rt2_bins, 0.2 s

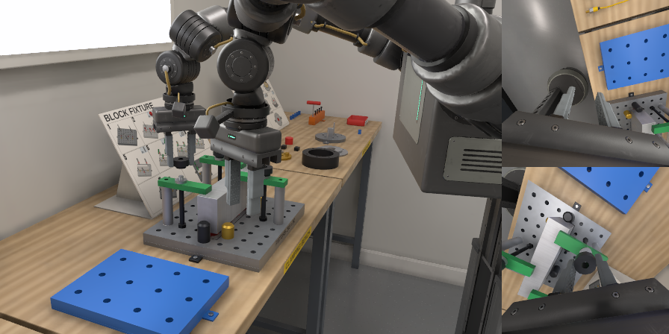R 608 -48 197, 0 0 -100, 86 50 0, 36. L 410 261 241, 0 0 -100, 76 -65 0, 39. Base. Camera 302 903 514, 14 -94 -32, -99 -16 3

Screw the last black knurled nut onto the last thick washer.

0 128 129 123 128 128 128 197 128 128 128 128 128 128 165 128 128 128
